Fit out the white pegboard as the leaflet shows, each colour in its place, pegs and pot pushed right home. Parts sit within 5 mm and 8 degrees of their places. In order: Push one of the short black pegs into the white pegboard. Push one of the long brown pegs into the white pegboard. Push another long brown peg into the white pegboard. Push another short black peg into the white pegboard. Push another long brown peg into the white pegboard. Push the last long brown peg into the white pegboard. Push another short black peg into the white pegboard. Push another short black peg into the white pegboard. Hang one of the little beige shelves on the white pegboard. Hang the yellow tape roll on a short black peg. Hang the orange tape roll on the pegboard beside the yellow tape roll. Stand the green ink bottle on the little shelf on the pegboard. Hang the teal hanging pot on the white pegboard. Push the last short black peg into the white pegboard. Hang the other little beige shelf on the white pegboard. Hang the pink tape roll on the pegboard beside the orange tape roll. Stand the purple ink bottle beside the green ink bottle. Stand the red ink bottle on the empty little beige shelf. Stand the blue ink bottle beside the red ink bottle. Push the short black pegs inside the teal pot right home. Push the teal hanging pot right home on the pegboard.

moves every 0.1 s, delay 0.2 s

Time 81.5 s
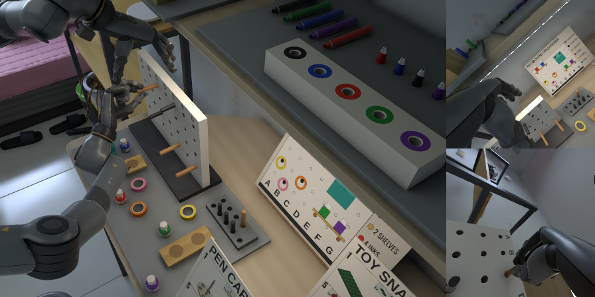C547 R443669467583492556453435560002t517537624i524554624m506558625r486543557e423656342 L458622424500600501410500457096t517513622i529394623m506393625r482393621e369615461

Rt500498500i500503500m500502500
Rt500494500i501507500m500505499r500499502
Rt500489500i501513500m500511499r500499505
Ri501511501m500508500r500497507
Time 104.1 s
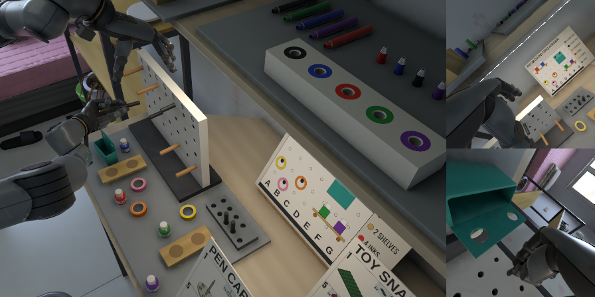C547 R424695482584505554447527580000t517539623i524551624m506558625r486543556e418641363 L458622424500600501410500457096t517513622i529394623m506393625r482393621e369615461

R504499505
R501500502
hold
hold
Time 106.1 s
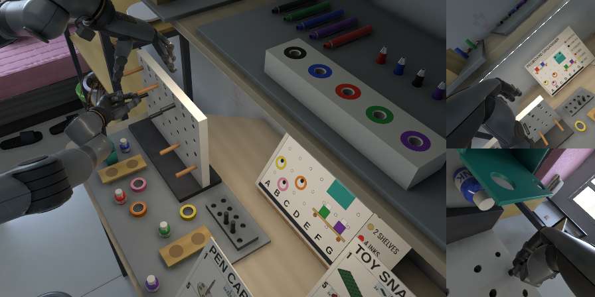C547 R433695489581502558445533576000t517538623i524550624m506558624r486543556e416642366 L458622424500600501410500457096t517513622i529394623m506393625r482393621e369615461

R503499502
hold
Ri500499499
hold
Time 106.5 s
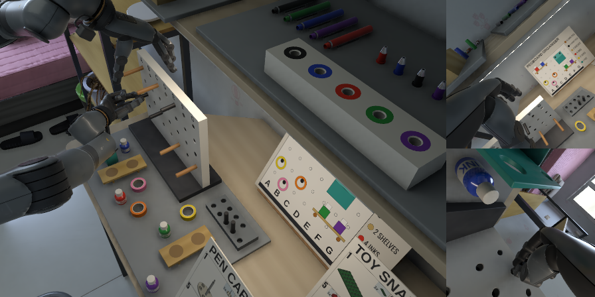C547 R435695490581502558445533576000t517538623i524550624m506558624r486543556e415643366 L458622424500600501410500457096t517513622i529394623m506393625r482393621e369615461

Rt500510497m500491496
Rt500503499i500499500m500497499
Rt500499500i500500501m500501500
Rt500499500i500501500m500501500
Rt500498500i500503500m500502500
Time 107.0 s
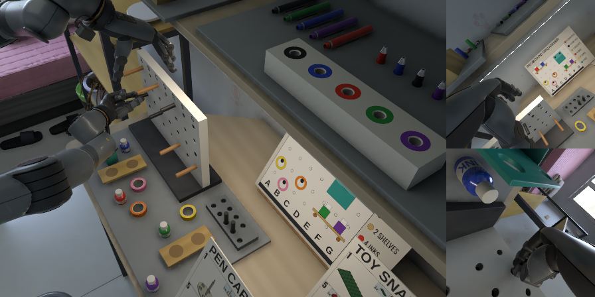C547 R435695490581502558445533576000t517538623i524550624m506559625r486543556e415643366 L458622424500600501410500457096t517513622i529394623m506393625r482393621e369615461

Rt500498500i500504500m500502500
Rt500494500i501510501m500505500r500499502
R499501500t500489500i501513500m500510499r500499505
Rt500491500i501514500m500508499r500498508
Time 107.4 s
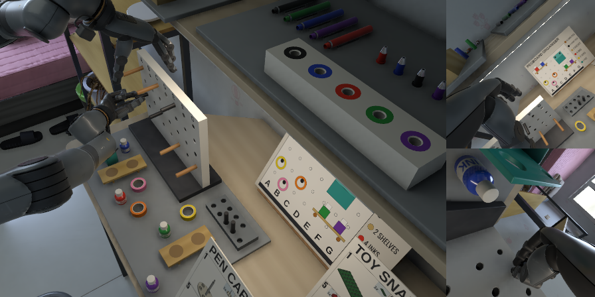C547 R435695490581502558445533576006t517535623i524553624m506561625r486543556e415643366 L459622424500600501410500457096t517513622i529394623m506393625r482393621e369615461

Rm500503500r500498507
Rr500499505
Rr500500503
R498499499
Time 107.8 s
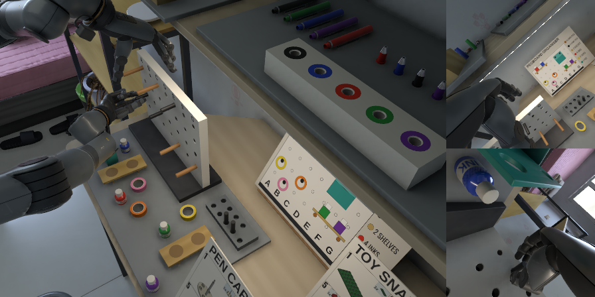C547 R435695490581502558445533576026t517526623i525568624m506569624r487540564e415643366 L458622424500600501410500457096t517513622i529394623m506393625r482393621e369615461

R491499494
R484499489r500500501
R483499485501502502500e505492495
R486500483502504504500
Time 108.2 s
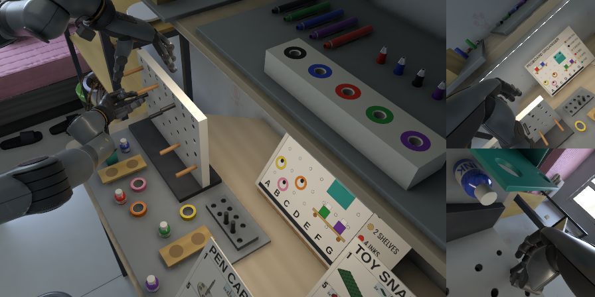C547 R432695489581502558445533576027t517525623i525569624m506568624r487540566e416642365 L459622425500600501410500457096t517513622i529394623m506393625r482393621e369615461

R494500481503507507500
R499499479504510511500
R504498478505512513500
R507498477505513513500
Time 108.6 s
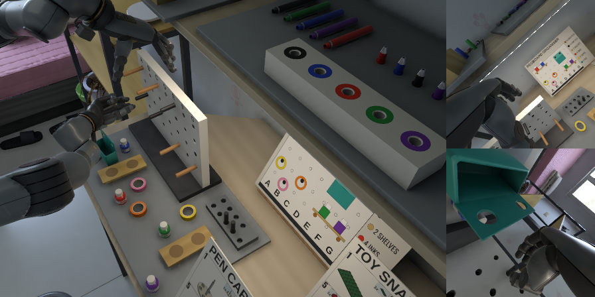C547 R428695481585507552448526582027t517525623i525569624m506568624r487540567e419641360 L458622424500600501410500457096t517513622i529394623m506393625r482393621e369615461

R510498475505512513500e508502484
R512498473506512513500e509500480
R514499471506513513500e509502477
R516499469505513513500e509503474
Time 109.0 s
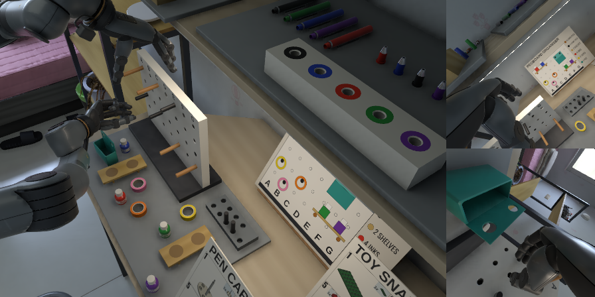C547 R431694470590522537460509591027t517525623i526569624m506568624r487540567e423641352 L458622424500600501410500457096t517513622i529394623m506393625r482393621e369615461

R519499468505512513500e508503474
R521499468505512513500e508499471
R522499468505512513500
R523499468505512513500
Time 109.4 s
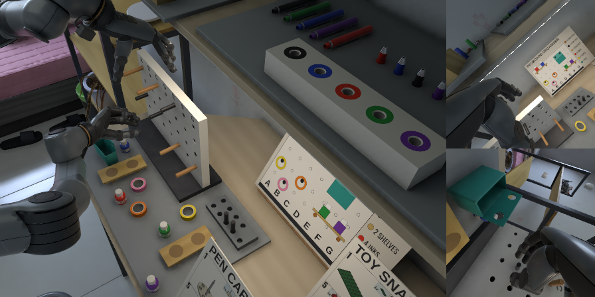C547 R439694455590538522478495597027t517525623i526569624m506568624r487540567e427642340 L458622424500600501410500457096t517513622i529394623m506393625r482393621e369615461

R525500468505513513500
R525501469505513513500e502499474
R526502468505512513500e501496472
R528502468505512513500e500496470
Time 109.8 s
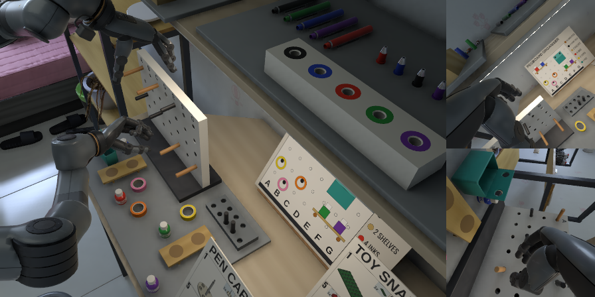C547 R449695441584554510498485599027t517525623i526569624m506568624r487540567e428642327 L458622424500600501410500457096t517513622i529394623m506393625r482393621e369615461

R529502469505512513500e500495474
R529503471505512513500
R531502472505512513500
R532502473505512514500
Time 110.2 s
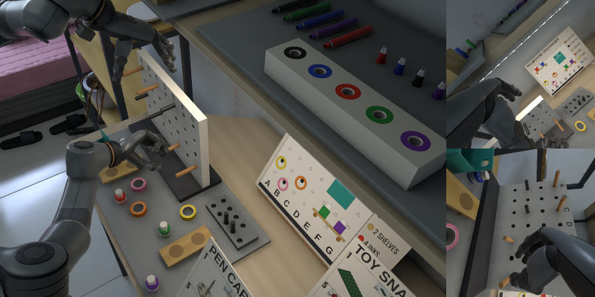C547 R461697427572569501519479596027t517525623i525569624m506568624r487540567e428641315 L458622424500600501410500457096t517513622i529394623m506393625r482393621e369615460

R531503474505512514500
R530503476505513513500e498495489
R530504478505513513500e498493491
R529504481505512513500e499495495
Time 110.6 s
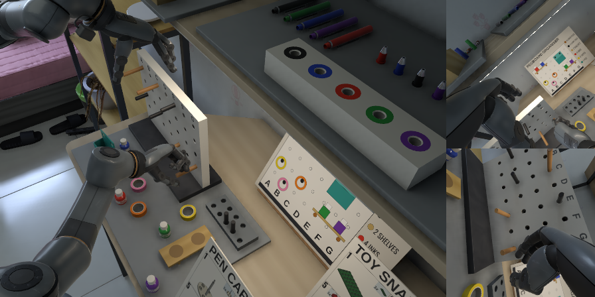C547 R474698415555583495541478588027t517525623i526569624m506568624r487540567e427639308 L458622424500600501410500457096t517513622i529394623m506393625r482393621e369615460

R529504482505512513500e500496498
R527504484505512513500
R526505486505512513500
R524505487505512513500
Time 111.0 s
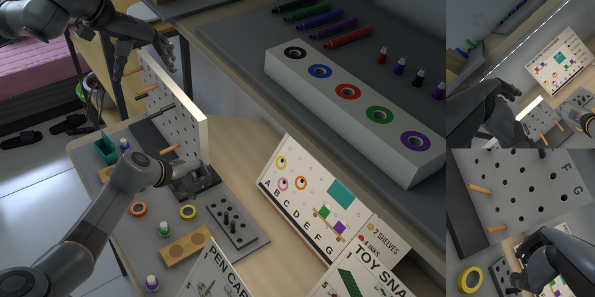C547 R486701406536593493561482577027t517525623i526569624m506568624r487540567e427637307 L458622424500600501410500457096t517513622i529394623m506393625r482393621e369615461

R521505490505512513500
R520505491505512513500
R518506492505511512500
R515508494504509510500
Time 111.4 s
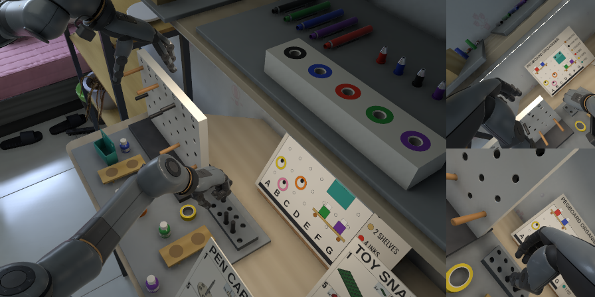C547 R496703401516599496577490563027t517525623i526569624m506568624r487540567e427637310 L458622424500600501410500457096t517513622i529394623m506393625r482393621e369615461

R510511495503506506500
R506514496502504503500
R502517498500502502500
R500517500
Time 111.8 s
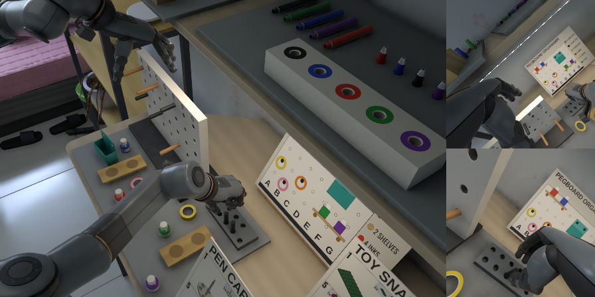C547 R501708398502600501585498553027t517525623i526569624m506568624r487540567e428639313 L459622424500600501410500457096t517513622i529394623m506393625r482393621e369615461

R499510501
R500503500500500499500e500498500
hold
hold
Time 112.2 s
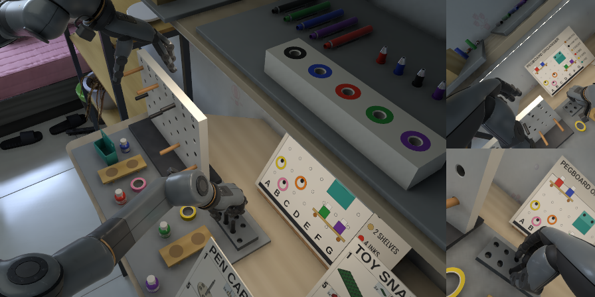C547 R501713398501600501585499552027t517525623i526569624m506568624r487540567e428641314 L459622424500600501410500457096t517513622i529394623m506393625r482393621e369615461

R500500498
R500500497
hold
R499500499
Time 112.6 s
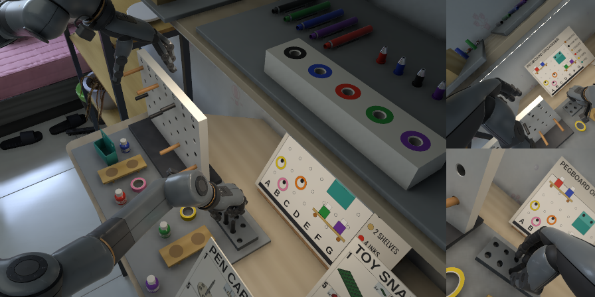C547 R501713397501600501585498552027t517525623i526569624m506568624r487540567e428641314 L458622424500600501410500457096t517513622i529394623m506393625r482393621e369615461

hold
hold
Rt500502500i500499500m500497500
Rt500504500i500497500m500495500
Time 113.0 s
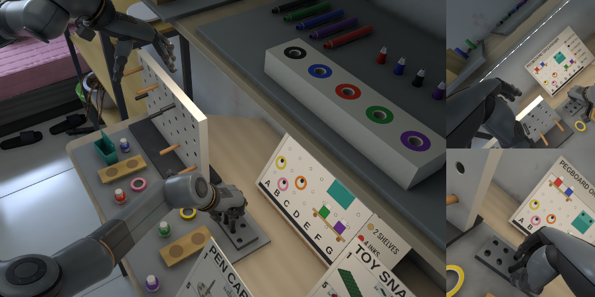C547 R501713397501600501585498552027t517525623i525569624m506568624r487540567e428641313 L458622424500600501410500457096t517513622i529394623m506393625r482393621e369615461

hold
Rt500503500i500497500m500495500
Rt500503500i500497500m500495500
Ri500497500m500495500
Rt500503500i500497500m500495500
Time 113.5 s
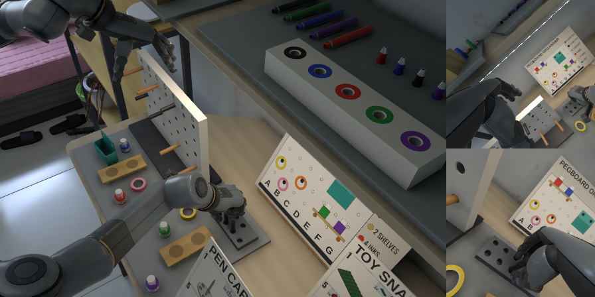C547 R501713397501600501585498552018t517529623i525565624m506562625r487540567e428641313 L459622424500600501410500457096t517513622i529394623m506393625r482393621e369615461

Rt500503500i500496500m500495500
Rt500503500m500495500
Rt500503500i500496500m500495500
Rt500503500i500496500m500496500
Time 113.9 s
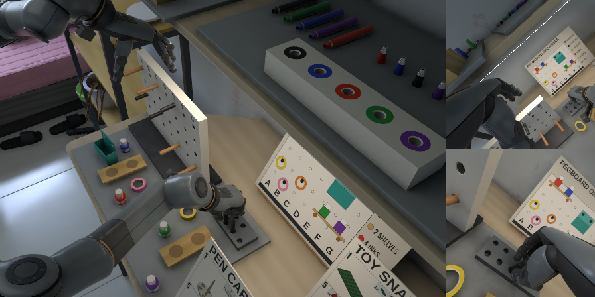C547 R501713397501600501585498552010t517533623i525561624m506556625r487540567e428641313 L458622424500600501410500457096t517513622i529394623m506393625r482393621e369615461

Rt500503501
R500498500t499500500i500501500
R500491500t500506498i500498499m500497498r500500499
R499483501500500499500t501512496i500495498m500495497r500500497
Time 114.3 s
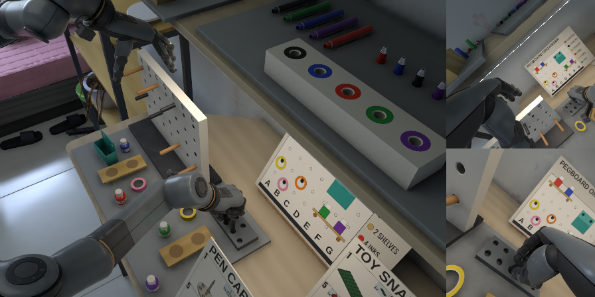C547 R501713397501600501585498552004t517534624i525558625m506552625r487540567e428640313 L458622424500600501410500457096t517513622i529394623m506393625r482393621e369615461

R496482501501499496500t502512496i499494498m500495497
R493485501502498493500t502508497m500498499r500500497
R490488503503496489500t502508497i499492497m500499500r500500497
R488488505503495485500r500500497
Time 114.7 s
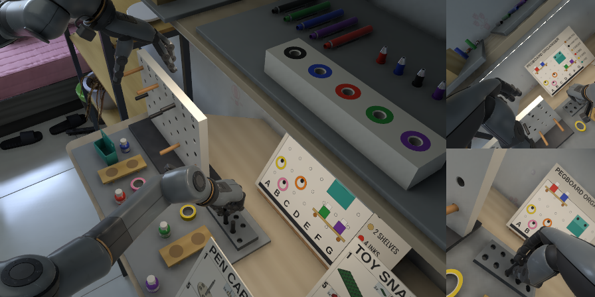C547 R500707398505600502585494553000t517538623i525559624m506548623r487540564e427638309 L459622424500600501410500457096t517513622i529394623m506393625r482393621e369615461

R486488507504494484500t502510497i499491497m500499500r500500497
R484488509504494484500t502512496i499490497m500498499r500500497
R482488510504494484500
R481487510504494483500r500501497
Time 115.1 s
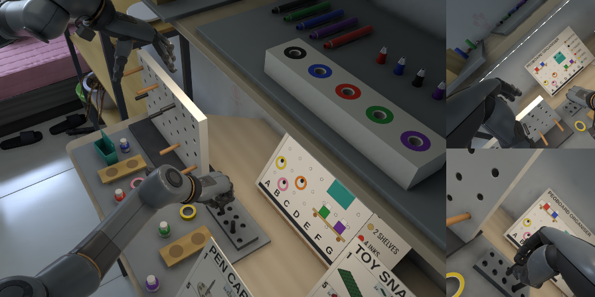C547 R496701400527596508577474558000t517538622i525559624m506548623r487540561e425641302 L459622424500600501410500457096t517513622i529394623m506393625r482393621e369615461

R480486511504494483500e494512489
R479485513505494483500m500496498e495510492
R478485513504494484500r500501499e495513494
R478485514504494484500e495515496
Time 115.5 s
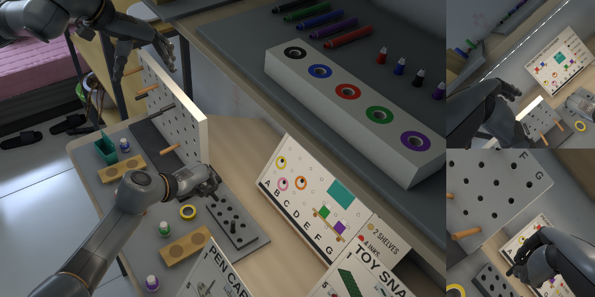C547 R488694405549586516562453563000t516538622i525559625m506548623r487541557e422647297 L458622424500600501410500457096t517513622i529394623m506393625r482393621e369615461

R478485515504494483500e496515499
R478486515504494483500e497514501
R477487516504494483500e497515503
R478486516504494483500e498513505
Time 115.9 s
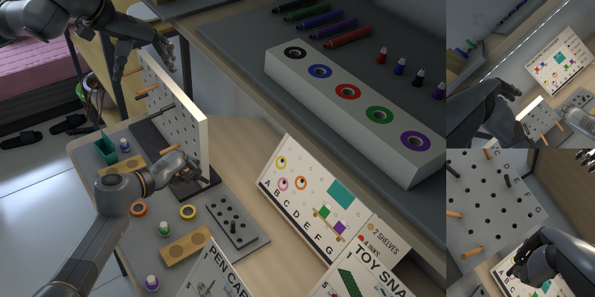C547 R480688411565572525545438564000t516538622i525559625m506546622r487542557e421651296 L458622424500600501410500457096t517513622i529394623m506393625r482393621e369615461

R478487516504494483500e499511506
R480487515504494483500e499510506
R481488515504494484500e500508507
R482487514504494483500e501505508
